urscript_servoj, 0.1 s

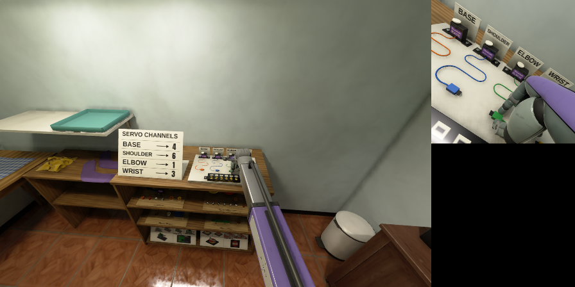R joints -20 93 179 2 -58 11, 759 289 32, -8 12 -99, 98 20 -5, 0, tips 15 36 122, 16 61 122, 7 36 84, -8 31 76, -18 32 68. Torso joints 555. Base. Camera 42 196 705, 81 23 -55, 27 -96 0
servoj([-0.3503, 1.6172, 0.179, 0.0300, -1.0104, 0.1922])
rq_move(255)
set_thumb([0.015, 0.036, 0.122])
set_index([0.016, 0.061, 0.122])
set_middle([0.007, 0.036, 0.084])
set_ring([-0.008, 0.031, 0.076])
set_little([-0.018, 0.032, 0.068])
set_torso([0.555])
set_base([0.000, 0.000, 0.0000])

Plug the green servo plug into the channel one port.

servoj([-0.3508, 1.6185, 0.179, 0.0298, -1.0115, 0.1928])
set_thumb([0.015, 0.037, 0.122])
set_index([0.016, 0.059, 0.121])
set_middle([0.007, 0.035, 0.083])
set_ring([-0.008, 0.031, 0.074])
set_little([-0.017, 0.032, 0.067])
